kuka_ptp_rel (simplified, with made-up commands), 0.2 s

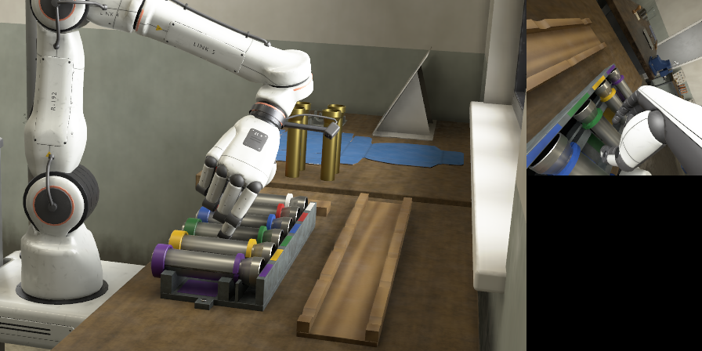R joints -11 -5 116 -66 114 60, 389 -34 55, -34 8 -93, 1 -100 -9, 33, tips 21 29 177, 21 105 178, 9 62 105, -14 57 94, -30 55 85. Torso joints 342. Camera 750 -1450 495, -20 95 -23, 97 22 5

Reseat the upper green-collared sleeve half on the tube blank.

GRIP(25.8)
SET_thumb({thumb_x -0.2, thumb_y 4.4, thumb_z 0.0})
SET_index({index_x 0.1, index_y -4.4, index_z 0.1})
